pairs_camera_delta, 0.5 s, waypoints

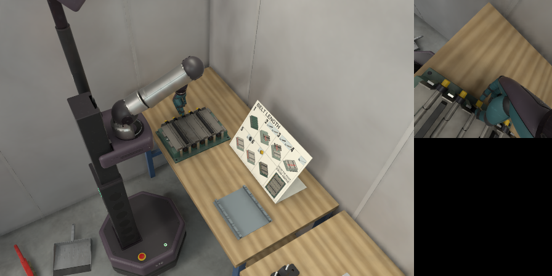R -144 -140 2005, 26 91 33, -42 -20 88, 12, tips 14 27 125, 15 63 126, 7 44 74, -10 40 66, -21 39 59. Base. Camera 1488, 1 -66 -75

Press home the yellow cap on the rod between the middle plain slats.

position x=+6 y=+12 z=-3 rotation rx=+0.1 ry=-0.1 rz=+0.2 grip=-6 thumb thumb_x=+1 thumb_y=+6 thumb_z=-1 index index_x=+0 index_y=+0 index_z=+0 middle middle_x=+0 middle_y=+0 middle_z=+0 ring ring_x=+0 ring_y=+0 ring_z=+0 little little_x=+0 little_y=+0 little_z=+0 | base forward=+0 left=+0 turn_left=+0.0
